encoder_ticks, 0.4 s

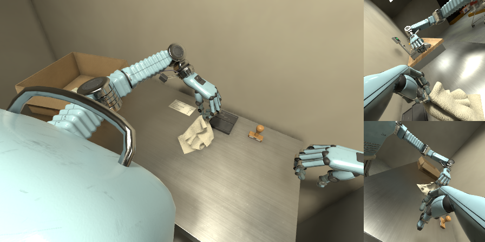R joints 74 70 -39 51 125 -101 -78, 560 -316 1039, 1 0 -100, 7 100 0, 31, tips 16 65 127, 25 113 127, 7 113 127, -11 114 123, -28 117 106. L joints 90 44 -54 46 122 -83 -66, 642 65 1030, 0 -1 -100, -3 100 -1, 0, tips 16 -79 126, 26 -92 127, 7 -94 127, -11 -90 122, -28 -93 106. Torso joints 330. Camera 135 -91 1462, 66 33 -68, 51 -85 9
2886,2840,1608,2630,3470,897,1156,31,16,65,127,25,113,127,7,113,127,-11,114,123,-28,117,106,3070,2544,1436,2572,3442,1102,1293,0,16,-79,126,26,-92,127,7,-94,127,-11,-90,122,-28,-93,106,330

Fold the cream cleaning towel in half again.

2867,2852,1616,2672,3476,928,1186,33,16,63,127,25,115,127,7,115,127,-11,116,123,-28,118,106,3073,2544,1436,2571,3441,1102,1295,0,17,-86,124,24,-88,126,7,-91,126,-11,-90,122,-28,-93,106,330
